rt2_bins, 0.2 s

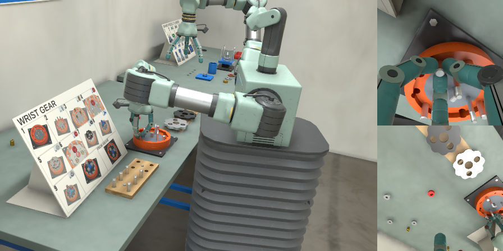R 311 -420 295, 0 0 -100, 0 100 0, 142, tips 0 -82 147, 71 41 147, -71 41 147. L 444 -76 58, 0 0 -100, 74 -67 0, 7, tips 0 11 146, 10 -6 146, -10 -6 146. Base. Camera 262 1250 676, 0 -92 -39, -99 -4 11

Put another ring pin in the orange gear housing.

0 128 128 128 128 128 128 0 128 128 128 128 128 128 128 128 128 128 128 128 128 128 128 246 128 136 132 138 124 133 118 123 133 128 128 128
